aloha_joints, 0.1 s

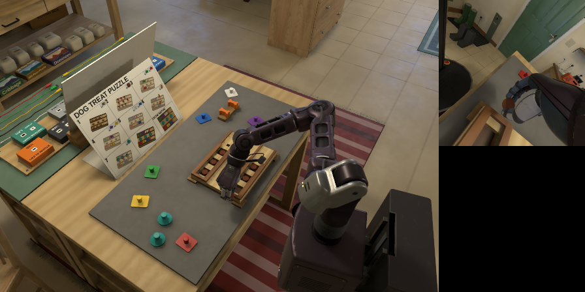R joints 86 88 -103 122 112 -52 -56, 315 -252 77, 0 0 -100, 22 98 0, 18, tips 13 24 104, 20 55 105, 5 56 105, -8 34 48, -18 34 43. Torso joints 631. Base. Camera 115 467 1120, 22 -65 -73, -95 -32 0
[1.502, 1.538, -1.796, 2.131, 1.963, -0.908, -0.981, 0.23, 0.013, 0.024, 0.104, 0.020, 0.055, 0.105, 0.005, 0.056, 0.105, -0.008, 0.034, 0.048, -0.018, 0.034, 0.043, 0.631, 0.000, 0.000, 0.000]

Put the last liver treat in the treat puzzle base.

[1.497, 1.634, -1.795, 2.034, 2.053, -0.986, -1.158, 0.04, 0.014, 0.036, 0.101, 0.019, 0.049, 0.103, 0.005, 0.050, 0.103, -0.008, 0.034, 0.047, -0.018, 0.034, 0.043, 0.627, 0.000, 0.000, 0.000]
